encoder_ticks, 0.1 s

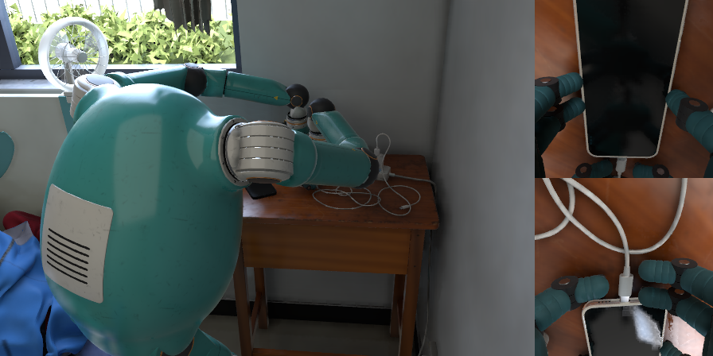R joints 77 27 -47 74 -120 97 76, 541 -59 749, -6 4 -100, -91 41 7, 22, tips 0 -20 130, 12 19 130, -12 18 130. L joints 100 28 -82 62 -94 77 29, 581 29 762, 0 0 -100, 89 -45 0, 68, tips 0 44 145, 12 -41 147, -12 -41 147. Torso joints 420. Base. Camera -654 -791 1585, 69 53 -50, 58 -81 -5
2925,2358,1513,2892,686,3151,2916,22,0,-20,130,12,19,130,-12,18,130,3181,2367,1114,2752,983,2919,2377,68,0,44,145,12,-41,147,-12,-41,147,420,0,0,2048

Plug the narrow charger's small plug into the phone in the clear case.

2941,2349,1490,2882,674,3178,2925,21,0,-20,131,12,19,130,-12,19,130,3181,2365,1114,2748,985,2920,2375,54,0,13,138,12,-17,143,-12,-14,142,420,0,0,2048
